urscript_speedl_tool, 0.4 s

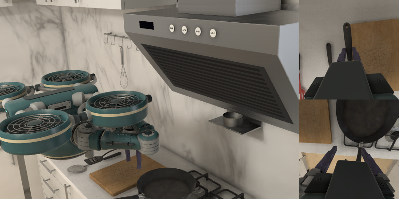R -114 776 1403, 0 100 0, 58 0 -82, 80. L -198 885 1801, 31 92 24, 60 0 -80, 21. Camera 1000, -2 32 95, 100 5 0

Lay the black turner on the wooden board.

speedl(in_tool([0.000, 0.000, 0.000, 0.00, 0.00, 0.00]), a=5) # right
rq_move(0) # right
speedl(in_tool([0.023, 0.156, 0.053, 0.00, 0.00, 0.00]), a=5) # left
rq_move(252) # left
